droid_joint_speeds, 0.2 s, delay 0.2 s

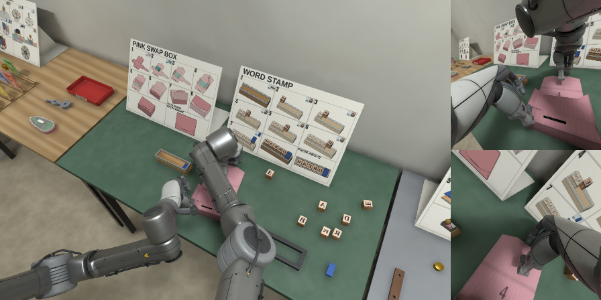R joints 62 7 -53 47 36 -69 48, 780 -6 9, -24 -1 -97, 97 2 -24, 15, tips 16 29 123, 18 74 124, 7 47 80, -11 43 71. L joints 23 13 -50 105 -24 -91 99, 613 58 55, 40 -20 -89, -76 -62 -20, 14, tips 16 -29 122, 18 -72 123, 7 -47 80, -11 -43 71. Torso joints 701. Base. Camera 220 -265 918, 55 26 -79, 36 -93 -6

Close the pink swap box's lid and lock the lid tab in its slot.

[0.00, 0.04, 0.03, 0.13, -0.01, -0.10, 0.02, 0.86, 0.000, 0.000, 0.000, -0.002, -0.005, 0.000, 0.000, 0.000, 0.000, 0.000, 0.000, 0.000, 0.00, 0.00, 0.00, 0.00, 0.00, 0.00, 0.00, 0.79, 0.000, 0.000, 0.000, 0.000, 0.000, 0.000, 0.000, 0.000, 0.000, 0.000, 0.000, 0.000, 0.000, 0.000, 0.000, 0.00]
